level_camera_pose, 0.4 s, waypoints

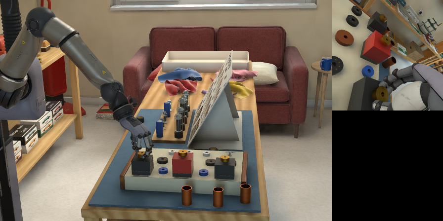R -90 605 1430, 0 100 -1, 75 0 -66, 18, tips 12 24 104, 20 56 105, 5 55 105, -8 35 48. Base. Camera 718, -1 31 95, 100 3 0
R477651608500600499575500434018t500500500i500500500m500500500r500500500 B500500500

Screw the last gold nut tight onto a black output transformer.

R478651608499600498489498401003t505520493i498487496m499490496r500501499
